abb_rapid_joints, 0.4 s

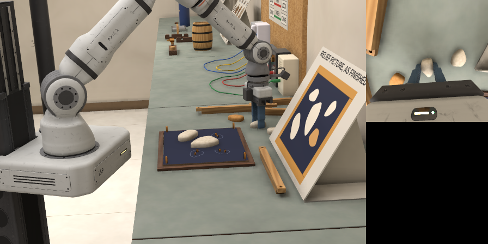R joints -36 40 93 0 47 2, 534 339 14, 0 0 -100, 55 -84 0, 31. Torso joints 411. Camera 816 -1291 533, -29 91 -30, 95 29 -5
MoveAbsJ [-35.6,40.2,93.0,0.0,46.8,2.4], vmax, fine, tool0;
g_MoveTo 31.5;
Set_torso [411.2];

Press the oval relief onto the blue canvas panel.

MoveAbsJ [-35.5,38.5,93.1,0.0,48.4,7.9], vmax, fine, tool0;
g_MoveTo 28.8;
